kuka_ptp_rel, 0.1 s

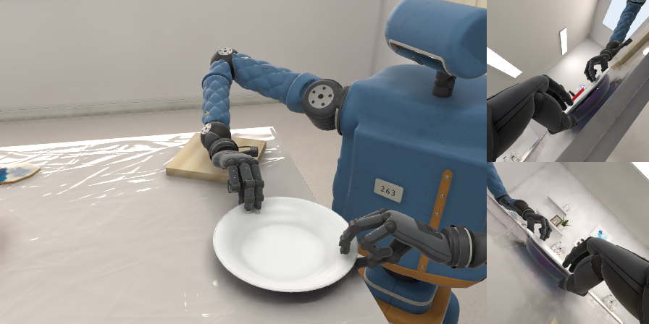R joints 52 103 -57 136 34 20 41, 436 -246 35, 52 55 -66, 32 59 74, 22, tips 16 28 124, 25 67 125, 6 66 125, -13 40 67. L joints 79 47 -77 135 14 -23 53, 455 -23 39, 42 -65 -63, -16 63 -76, 22, tips 17 -28 124, 25 -66 125, 6 -66 124, -13 -40 67. Torso joints 246. Camera 982 119 499, -72 -50 -49, -57 82 0

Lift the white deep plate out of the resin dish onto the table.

R: PTP_REL {A1 -0.13, A2 0.03, A3 0.42, A4 -0.02, A5 -0.22, A6 -0.07, A7 0.49}
R: GRIP(16.0)
R: SET_thumb({thumb_x 0.5, thumb_y 3.7, thumb_z -1.0})
R: SET_index({index_x 0.1, index_y -1.5, index_z -0.5})
R: SET_middle({middle_x 0.0, middle_y -1.1, middle_z -0.5})
L: PTP_REL {A1 0.01, A2 -0.10, A3 -0.02, A4 -0.13, A5 0.01, A6 0.03, A7 -0.03}
L: GRIP(16.2)
L: SET_thumb({thumb_x 0.5, thumb_y -3.2, thumb_z -0.5})
L: SET_index({index_x 0.0, index_y 1.5, index_z 0.0})
L: SET_middle({middle_x 0.0, middle_y 1.1, middle_z 0.0})
